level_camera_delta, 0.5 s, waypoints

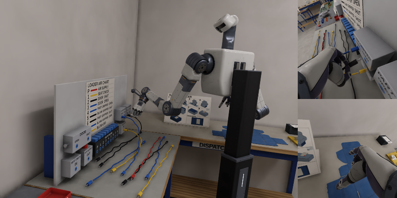R 674 346 2009, -23 93 28, 78 0 63, 72, tips 15 -12 123, 15 105 124, 6 43 74, -10 40 66, -22 39 60. L -96 421 1675, -33 94 7, 19 0 98, 0, tips 18 -37 105, 19 -50 107, 6 -45 63, -10 -43 56, -22 -42 51. Base. Camera 574, 1 16 99, 100 -7 0

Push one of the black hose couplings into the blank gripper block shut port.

R500499500500500500499t500500500i500500501m500500500r500500500l500500500 L499501499500500499501t502488494i503512491m500499498r500499498l500499498 B500500500
